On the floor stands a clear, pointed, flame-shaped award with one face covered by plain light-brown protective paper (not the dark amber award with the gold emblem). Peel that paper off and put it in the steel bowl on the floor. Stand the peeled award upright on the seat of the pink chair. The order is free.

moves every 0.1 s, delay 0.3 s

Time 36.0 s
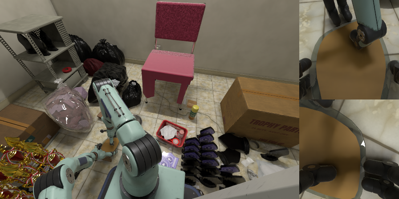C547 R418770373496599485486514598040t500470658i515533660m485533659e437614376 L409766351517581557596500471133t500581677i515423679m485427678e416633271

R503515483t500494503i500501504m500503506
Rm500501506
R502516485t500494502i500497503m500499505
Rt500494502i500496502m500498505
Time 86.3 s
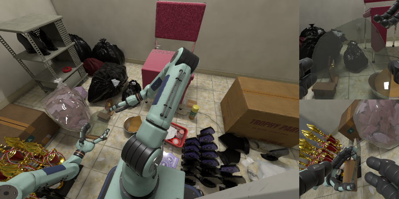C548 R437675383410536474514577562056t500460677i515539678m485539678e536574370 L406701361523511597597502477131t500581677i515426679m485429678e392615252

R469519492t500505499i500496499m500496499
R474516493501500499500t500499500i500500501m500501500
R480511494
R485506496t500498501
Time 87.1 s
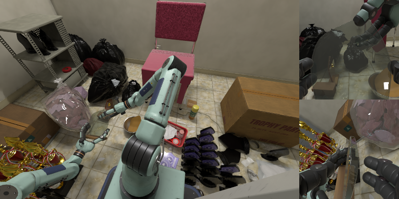C548 R418688378411538474515577562050t500463677i515536679m485536678e529588380 L406701361523511597597502477131t500581677i515426679m485429678e392615252

hold
Rt500503500i500497500m500498500
Rt500505500i500496500m500496500
Rt500505499i500496500
Rt500505500i500496500m500496500
Rt500505500i500496500m500496500
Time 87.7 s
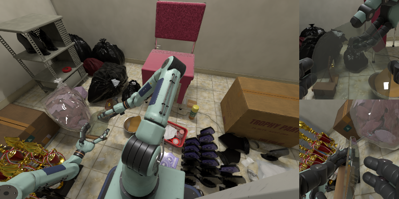C548 R417688378411538474515577562045t500466677i515533678m485534678e528589380 L406701361523511597597502477131t500581677i515426679m485429678e392615252

Rt500504500i500496500m500496500
Rt500505500i500496500m500496500
Rt500505500i500496500m500496500
Rt500505500i500496500m500496500
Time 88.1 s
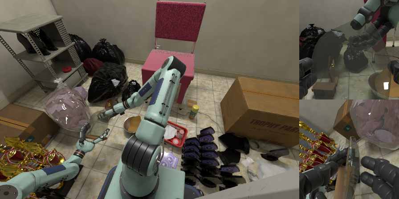C548 R417688378411538474515577562035t500471677i515528678m485529678e528589380 L406701361523511597597502477131t500581677i515426679m485429678e392615252

Rt500505500i500496500m500496500
Rt500505500i500496500m500496500
Rt500505500i500496500m500496500
Rt500505500i500496500m500496500
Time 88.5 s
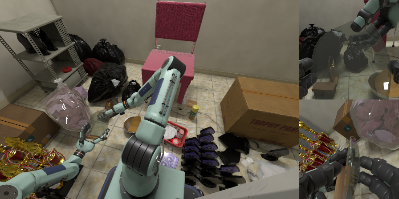C548 R417688378411538474515577562025t500477676i515524678m485525678e528589380 L406701361523511597597502477131t500581677i515426679m485429678e392615252

Rt500505500i500496500m500496500
Rt500505500i500496500m500496500
Rt500505500i500496500m500496500
Rt500505500i500496500m500496500
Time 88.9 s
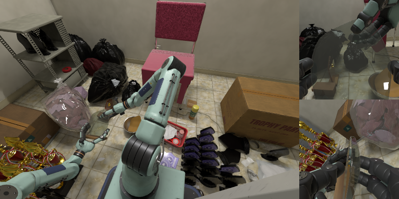C548 R417688378411538474515577562015t500483676i515520678m485521678e528589380 L406701361523511597597502477131t500581677i515426679m485429678e392615252

Rt500502500i500501500m500496500
Rt500499500i500501500m500496500
Rm500496501
Rt500509496i500493498m500496498
R499500500t500520491i500485495m500488495
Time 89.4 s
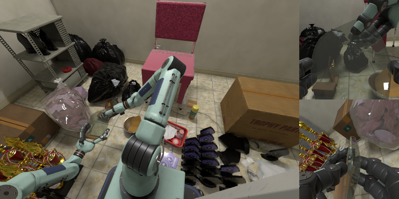C548 R417688378411538474515577562008t500486677i515518678m485515679e529589380 L405701361523511597597502477130t500581677i515426679m485429678e392615252

Rt500529485i500478491m500481490
Rm500480491 Lt500473504i500522502m500524501
Ri500479491 Lt500487502i500510501m500511501
Rm500480491 Lt500501500i500499500m500500501
Lm500499500
hold
Lt500500501i500499500m500500499
Lt500501500i500498500m500499500
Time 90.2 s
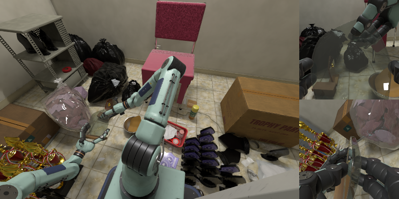C548 R417688378411538474515577562004t500489676i515516677m485515678e528589380 L406701362522511597597502477135t500583676i515425679m485426679e392615252

Lt500504500i500493500m500495500
Lt500506500i500489500m500488501
Lt500507500i500489500m500489501
Lt500505500i500492499m500490500
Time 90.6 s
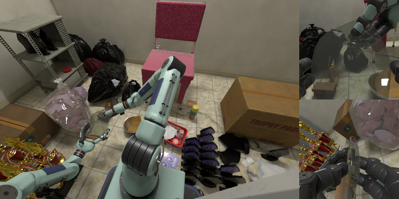C548 R417688378411539474515577562004t500489676i515515677m485515678e528589380 L406701362523511597597502477138t500584677i515424679m485424678e392615252

hold
hold
hold
hold
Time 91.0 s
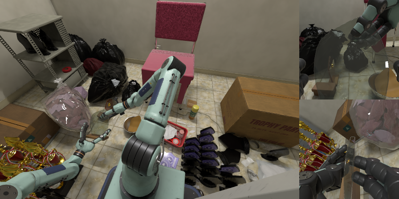C548 R417688378411539474515576563004t500489676i515515677m485515678e528589380 L405701361523511597597502477152t500592677i515410678m485410678e392615252

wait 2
L499497495
L497493487
Rm500478490 L494487477
L492482467
L490479462
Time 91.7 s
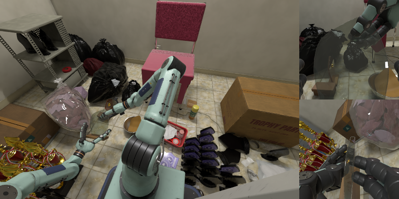C548 R417688378411539474515576563004t500489676i515515677m485515678e528589380 L405700359522511597597502477152t500593677i515410678m485409678e391613251

L490478460
L492482466
L494486476
L497492487
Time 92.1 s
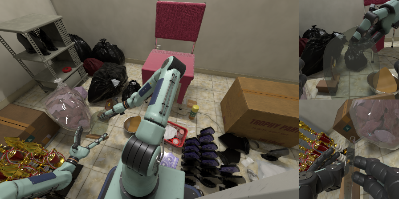C548 R417688378411539474515576563004t500489676i515515677m485515677e528589380 L402693346522511597597502478152t500593677i515410678m485409678e385602241

hold
hold
hold
hold
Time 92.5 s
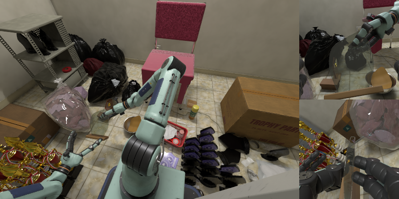C548 R417688378411539474515576563004t500489676i515515677m485515677e528589380 L400688337522511597597502477152t500593677i515410678m485409678e383598236

R501495504500502499500
R502491509501505498500
R503484517502508496500
R504478524503510495500e504472486
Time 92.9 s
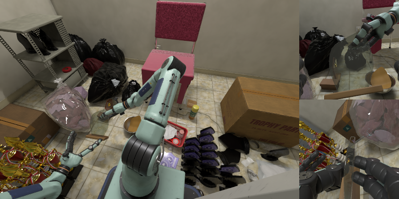C548 R417688379411539475517576563004t500489676i515515677m485515677e528588380 L400688338523511597597502477152t500593677i515410678m485409678e383598236

R504470531504513494500e502463481
R505468536505515493500e498459477
R504466538506516492500e493457475
R505466539506517492500
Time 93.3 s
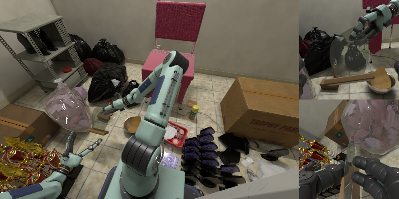C548 R419679389413548494534570562004t500489676i515515677m485515677e529577371 L399689336524511597597502476152t500593677i515410678m485409678e381600234

R506465537506517492500
R508466536506516492500
R512465535506516492500
R517465534506516492500
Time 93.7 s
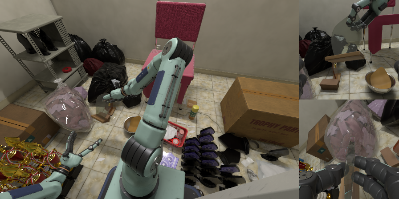C548 R421667404419557515554561558004t500489676i515515677m485515677e525559361 L399689336524511597597502476152t500593677i515410678m485409678e381600234

R524464531506515493500
R529464528505514493500
R532465526505514493500
R531465526505513493500
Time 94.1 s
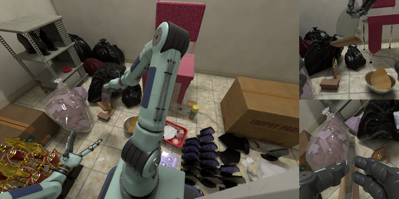C548 R428653418432564537573549549004t500489676i515515677m485515677e513543347 L399689336524511597597502476152t500593677i515410678m485409678e381600234

R532465526505513493500
R533464527506514493500e476485471
R533464526506514493500
R536460530506515493500
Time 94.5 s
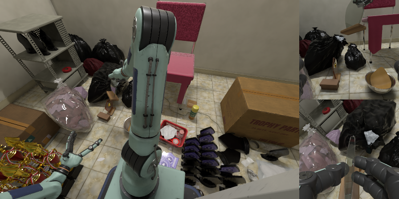C548 R444638431450567555586536535004t500489676i515515677m485515677e499531331 L399689336524511597597502476152t500593677i515410678m485409678e381600234

R534461527506514493500 L500499499
R528472522504512494500
R525473520504511494500
R524473520504511494500
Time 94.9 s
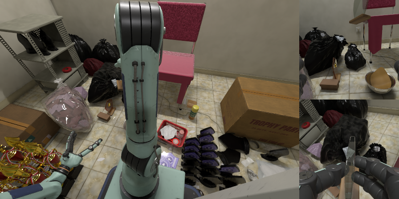C548 R456625441466567566594526522004t500489676i515515677m485515677e493528323 L399689336524511597597502476152t500593677i515410678m485409678e381600234

R524473521505511495500e479500495
R520477517504509496500e486501498
R515483512503506497500e494501499
R511487509502505497500e499500500
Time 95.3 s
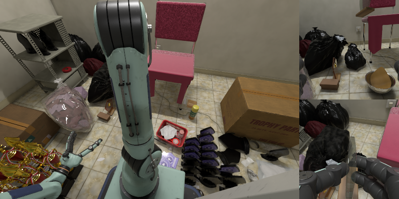C548 R467614449482565574598517508004t500489676i515515677m485515677e484527319 L399689336524511597597502476152t500593677i515410678m485409678e381600234

R510489508502505498500e502500501
R509489508502504498500e502500502
R509489508502504498500e502500502
R511489508502504498500e502501502
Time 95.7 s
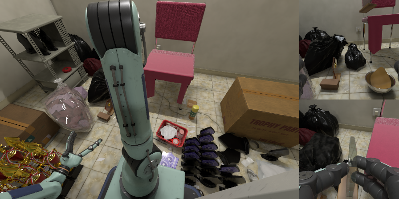C548 R473608454491563577599513501004t500489676i515515677m485515677e483527320 L399689336524511597597502476152t500593677i515410678m485409678e381599234

R512489509502504498500e504501503
R513491509502504498500e507501505
R514491510502504498500e508501506
R515491510502504498500e508502506
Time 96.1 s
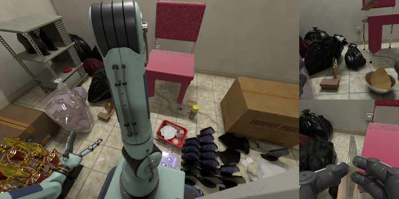C548 R478604458498562579599510495004t500489676i515515677m485515677e484528321 L399689336524511597597502476152t500593677i515410678m485409678e381600234

R516491511502505498500e509502507
R524493516502505498500e516504512
R534494523502505497500e525507518
R544498527502505497500e533510523
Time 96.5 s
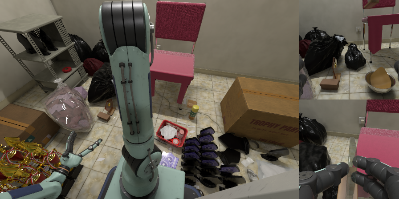C548 R485601463505560580599507489004t500489676i515515677m485515677e489528323 L399689336524511597597502476152t500593677i515410678m485409678e381599234

R547500528503504498500e534512524
R547503529502503498500e529514524
R548503529502503498500e523516524
R550504531502503497500e519518526
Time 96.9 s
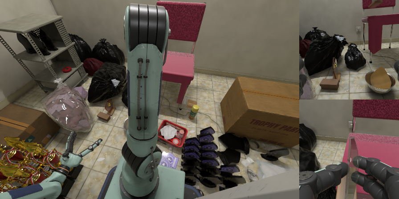C548 R503600474512558581598504483004t500489676i515515677m485515677e501532332 L399689336524511597597502476152t500593677i515410678m485409678e381599234

R552506531502504498500e517519527
R547502528502504498500
R547501528502503498500
R545505526502503498500
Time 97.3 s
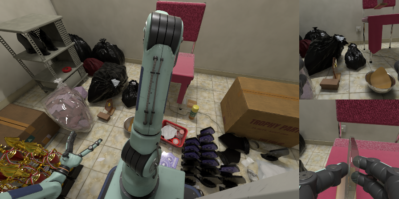C548 R519602488516556581598502480004t500489676i515516678m485515677e511538346 L400688337523511597597502477152t500593677i515410678m485409678e382598235

R539506523503503498500
R529509518
R520512512502501499500t500525487m500478489
R511514506
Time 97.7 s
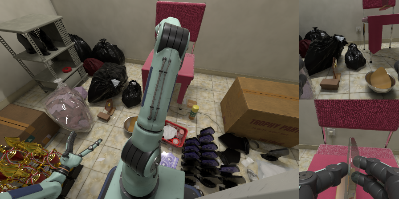C548 R539605496521555581597500474004t500489676i515516678m485515677e519549353 L399689336524511597597502476152t500593677i515410678m485409678e381599234

R504515503
R500511500
R499508499
R500503499
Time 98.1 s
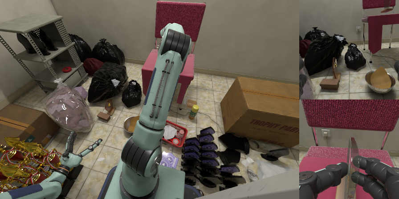C548 R545612500522554581596500474004t500489676i515516678m485515677e521554357 L399689336524511597597502476152t500593677i515410678m485409678e381599234

R500500500
hold
hold
hold
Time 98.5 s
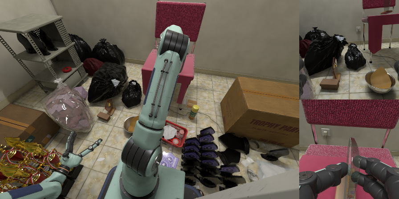C548 R545614500523553581596500474004t500489676i515516678m485515677e520554357 L399689336524511597597502476152t500593677i515410678m485409678e381599234

hold
hold
hold
R500498499
hold
